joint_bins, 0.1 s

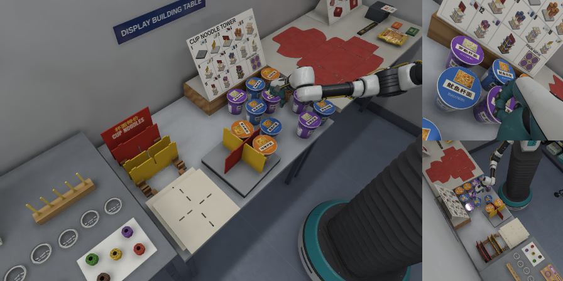R joints 7 35 80 0 -78 72, 400 -565 156, -5 1 -100, 28 -96 -3, 60, tips 13 5 124, 20 35 72, 4 125 121, -10 40 66, -22 39 60. Torso joints 430. Base. Camera 858 198 975, -12 -59 -80, -98 21 0

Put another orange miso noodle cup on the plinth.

128 131 122 129 125 139 161 128 128 128 128 128 128 128 128 128 128 128 128 128 128 128 128 128 128 128
